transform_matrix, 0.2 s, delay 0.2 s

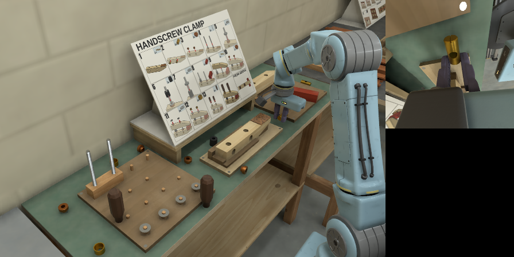R 440 -292 38, 0 1 -100, -100 4 0, 17. Base. Camera 11 637 665, 54 -62 -57, -75 -66 0
matrix: -0.039 -0.999 0.005 0.440 -0.999 0.039 0.006 -0.292 -0.007 -0.004 -1.000 0.038; gripper: 0.017
base: 0.000 0.000 0.000

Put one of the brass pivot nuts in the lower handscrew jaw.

matrix: 0.478 -0.879 -0.002 0.398 -0.879 -0.478 0.008 -0.212 -0.008 -0.002 -1.000 0.050; gripper: 0.000
